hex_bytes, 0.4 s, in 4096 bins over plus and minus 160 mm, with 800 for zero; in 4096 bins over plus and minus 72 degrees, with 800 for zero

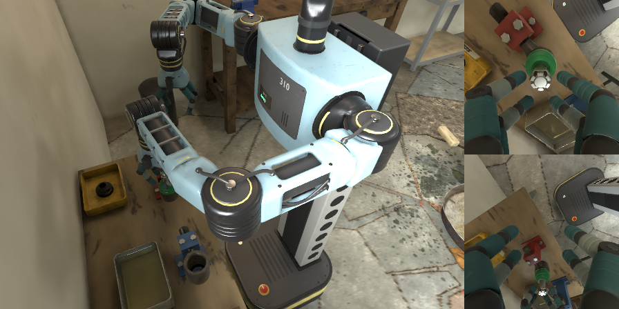R -162 552 730, 0 100 0, 99 -1 -10, 56, tips 19 -36 131, 19 36 131, -19 37 131, -19 -36 131. L -186 625 506, 0 100 0, 95 0 -30, 37, tips 19 26 131, 19 -27 131, -19 -18 129, -19 18 129. Base. Camera 778, 0 72 69, 100 0 0

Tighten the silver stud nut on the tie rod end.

8008008008008008007FB8008008008008008008008008008008008007FA7FE7FB800800800AB78008008008008168008007E080480081F804800800800
